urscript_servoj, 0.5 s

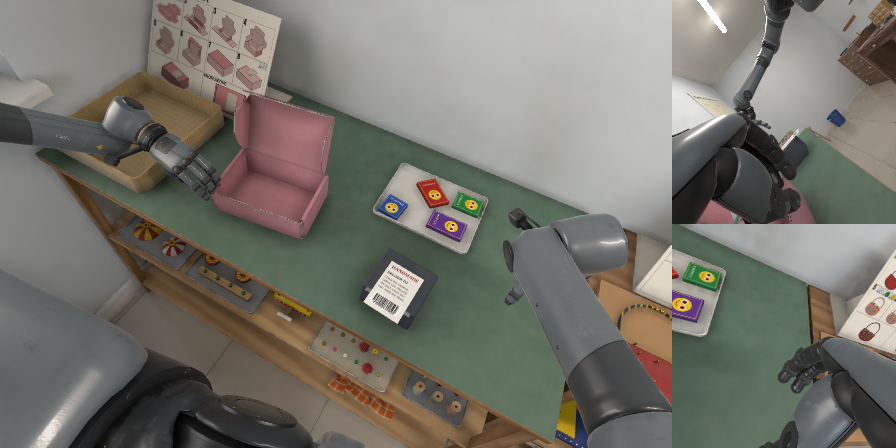R joints 20 92 -37 104 68 -60 60, 526 -498 166, -21 14 -97, 81 -53 -26, 67, tips 17 5 123, 27 88 124, 6 88 125, -16 89 121. L joints 52 64 -91 73 -5 71 38, 503 170 110, 3 -60 -80, 29 77 -57, 9, tips 17 -34 124, 25 -60 124, 6 -60 124, -14 -60 121. Torso joints 737. Base. Camera 90 -268 773, 56 18 -81, 39 -92 7
servoj([0.3492, 1.5995, -0.6397, 1.8084, 1.1953, -1.0420, 1.0504]) # right
rq_move(77) # right
set_thumb([0.017, 0.005, 0.123]) # right
set_index([0.027, 0.088, 0.124]) # right
set_middle([0.006, 0.088, 0.125]) # right
set_ring([-0.016, 0.089, 0.121]) # right
servoj([0.9086, 1.1104, -1.5941, 1.2674, -0.0851, 1.2336, 0.6699]) # left
rq_move(230) # left
set_thumb([0.017, -0.034, 0.124]) # left
set_index([0.025, -0.060, 0.124]) # left
set_middle([0.006, -0.060, 0.124]) # left
set_ring([-0.014, -0.060, 0.121]) # left
set_torso([0.737])
set_base([0.000, 0.000, 0.0000])

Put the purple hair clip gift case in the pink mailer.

servoj([0.3700, 1.5748, -0.6462, 1.7941, 1.1836, -1.0636, 1.0473]) # right
rq_move(76) # right
set_thumb([0.017, 0.004, 0.123]) # right
set_index([0.027, 0.089, 0.124]) # right
servoj([0.9061, 1.0986, -1.5955, 1.2410, -0.0783, 1.2480, 0.6676]) # left
rq_move(228) # left
set_index([0.025, -0.061, 0.124]) # left
set_middle([0.006, -0.059, 0.124]) # left
set_base([0.047, 0.002, 0.0984])
